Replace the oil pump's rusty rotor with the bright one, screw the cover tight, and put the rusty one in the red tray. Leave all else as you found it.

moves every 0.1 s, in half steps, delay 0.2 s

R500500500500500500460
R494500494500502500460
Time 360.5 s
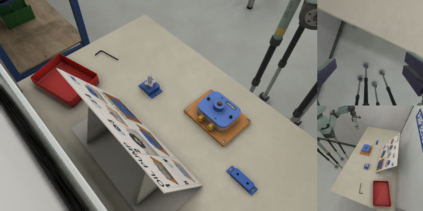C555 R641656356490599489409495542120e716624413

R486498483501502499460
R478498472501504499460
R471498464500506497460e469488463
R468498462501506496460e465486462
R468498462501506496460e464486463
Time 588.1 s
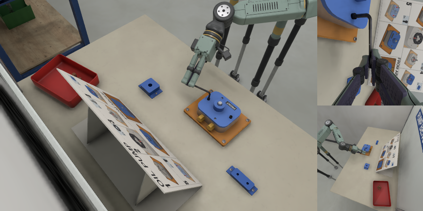C555 R524668393454549426474413458004e641623442

R492502486500478500500
hold
hold
hold
R500500497
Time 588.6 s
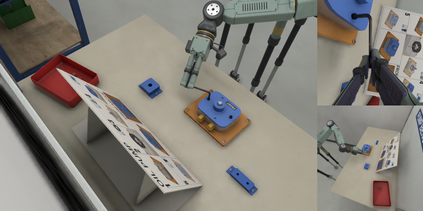C555 R523668392465549421479413455004e633623438

R500496497
R501494499e501490504
R500492500
R500492500
hold
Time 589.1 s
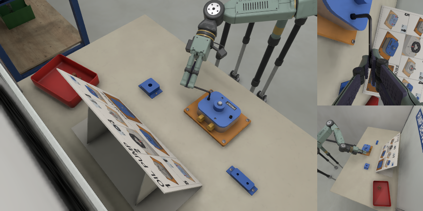C555 R523667391465550421480413455004e634621439

hold
hold
R499486501
R497472503503498503500
R484468513513490513500
R469472522524480527500
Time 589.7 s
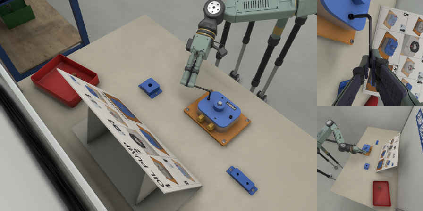C555 R523666391465549421480413455004e634621439

R449480536536466543500e445520470
R435490548546456553500e424530463
R427496555552448556500e408536461
R425502557553442554500e398538465
R425506557552438553500e394538472
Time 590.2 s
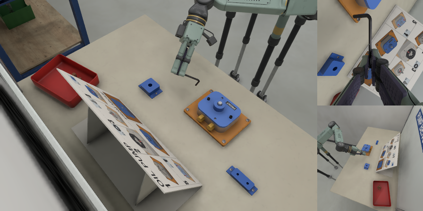C555 R510659401467561428525433431004e618626432

R426510556550436551500e394540481
R427514555549434547500e397536489
R426518556549430544500e395536496
R425520557546426541500e394538503
R426522556544426539500e412510511
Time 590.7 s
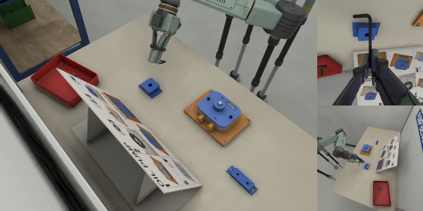C555 R490662416472578444584492447004e589636427

R426528556545422537500e411504518
R429530556544422533500e419504520
R429536556542420529500e421502525
R427540555541418524500e419518529
R433542552537422520500e423530530
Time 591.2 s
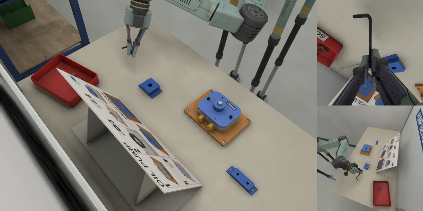C555 R470669431479590462593531522004e564639432

R440546545531430517500
R462542529520454511500
R483540514508478506500
R494532503503492503500
R499526501501498501500
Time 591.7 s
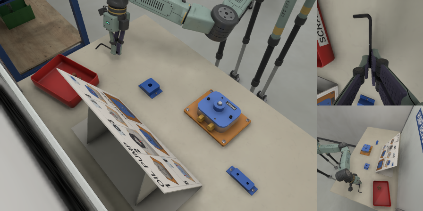C555 R455680443484596476559529575004e550646438

R500520500
R500514500
R500506500
R500502500500500500510
R501500499500500500508
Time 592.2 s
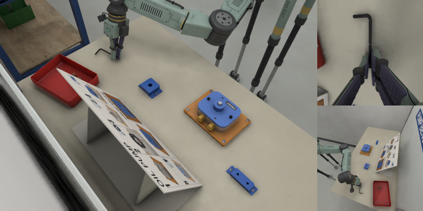C555 R455686443483596477556528578004e550650438

hold
hold
hold
hold
R500494500
R500482500e500486500
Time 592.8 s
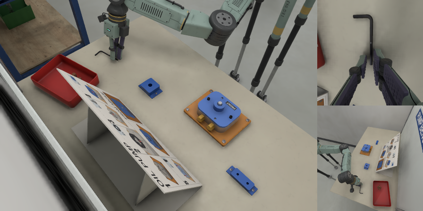C555 R455686443483596477556528578014e550650438

R500464500e499474501
R500454500500500500540e494470503
R499458501500500500540
R500466500501500501540
R500480500500500503538
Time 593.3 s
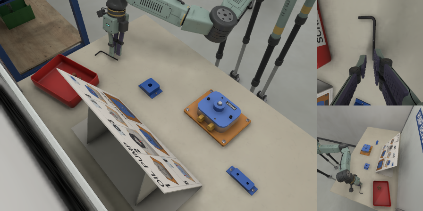C555 R455679443483596477556528578019e550645438

R500492500
hold
R500498500500500503500
R499494499499500504500
R499490499499500507500
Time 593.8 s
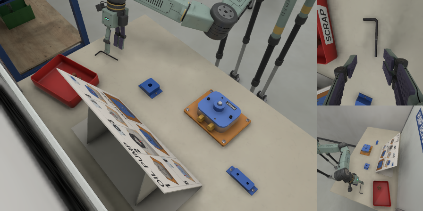C555 R455675443482596477556529578060e550644438

R497474500496502521500
R499456499493504535500
R497434497488506551500e571514467
R496428499488506556500e571518470
R499450501493504538500e548516481
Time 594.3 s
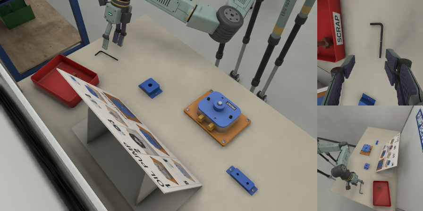C555 R454667443462589473549544575060e560646433

R499484501
hold
hold
hold
hold
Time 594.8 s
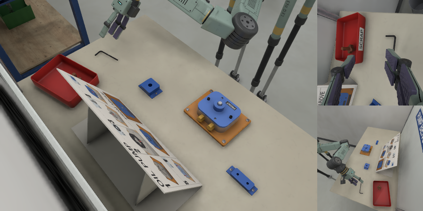C555 R454659443443576470540558572060e566648431

hold
hold
hold
hold
hold
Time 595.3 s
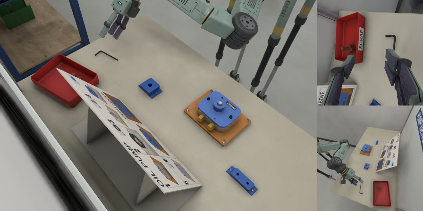C555 R454659443443577471540557572060e566648431

hold
hold
hold
hold
hold
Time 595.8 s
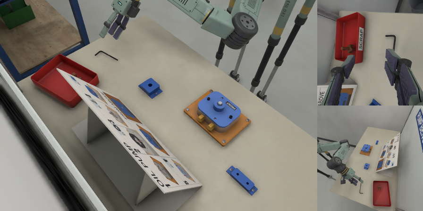C555 R454659443443577471540557572060e566648431

done
